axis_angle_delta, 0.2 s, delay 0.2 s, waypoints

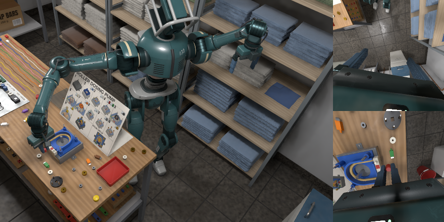R 267 -691 981, 0 -1 -100, 47 -88 1, 14. L 397 232 1390, 0 0 -100, 0 100 0, 110. Base. Camera 1213 -626 2206, -59 36 -72, 40 91 12

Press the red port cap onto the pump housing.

right position: -0.3 3.7 -0.1; rotation: 0.02 0.01 1.00 14.6; gripper: 0.8
left position: 0.0 0.0 0.0
base: 0.0 0.0 0.0
